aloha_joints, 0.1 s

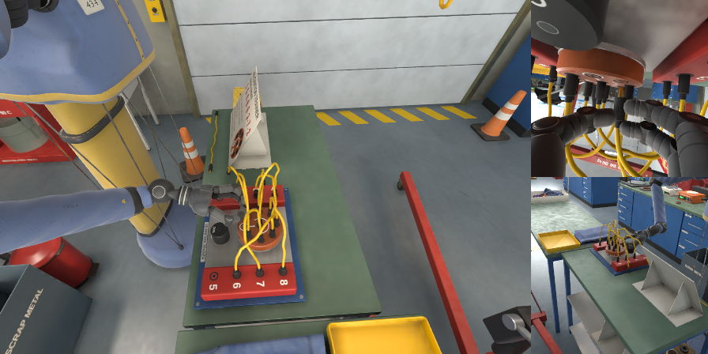R joints 52 66 -122 121 65 -31 -45, 639 -349 139, 94 14 -30, -17 98 -9, 7, tips 0 -16 160, 15 15 161, -15 11 160. Torso joints 934. Base. Camera 793 -788 808, -13 65 -75, 98 18 -1
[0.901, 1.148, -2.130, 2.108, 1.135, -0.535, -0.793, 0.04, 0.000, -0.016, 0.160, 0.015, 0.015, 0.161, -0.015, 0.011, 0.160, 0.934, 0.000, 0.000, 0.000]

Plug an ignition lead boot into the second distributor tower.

[0.902, 1.148, -2.130, 2.109, 1.133, -0.535, -0.791, 0.00, 0.000, -0.001, 0.150, 0.015, 0.000, 0.154, -0.015, 0.001, 0.154, 0.934, 0.000, 0.000, -0.001]
